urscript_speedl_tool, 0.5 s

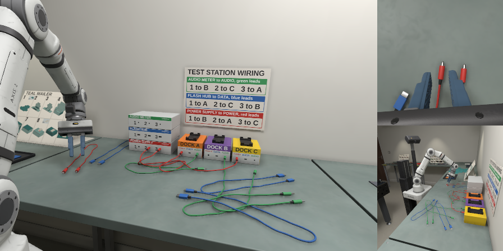R -404 258 682, 19 89 -41, -90 0 -43, 24. Base. Camera 324, 1 20 98, 100 -4 0

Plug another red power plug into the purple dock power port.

speedl(in_tool([-0.032, 0.005, 0.081, -0.02, -0.02, 0.03]), a=5)
rq_move(191)
set_base([0.000, 0.000, 0.000])
